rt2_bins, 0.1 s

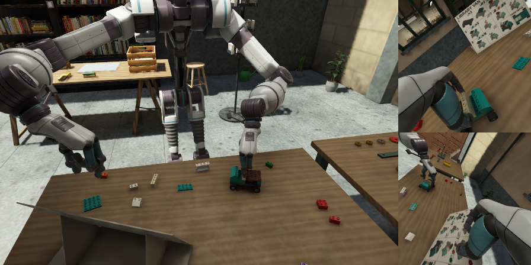R 765 -428 318, 0 0 -100, 52 86 0, 26, tips 22 26 153, 22 90 155, 9 54 92. L 630 117 91, 3 2 -100, -90 43 -2, 37, tips 21 -19 153, 21 -96 155, 9 -56 79. Base. Camera 1313 -267 723, -83 23 -52, 27 96 -1

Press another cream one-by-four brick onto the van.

0 128 128 128 128 128 128 200 128 128 128 128 128 128 128 128 128 128 128 129 128 128 128 206 127 138 130 127 119 130 128 128 128 128 128 128
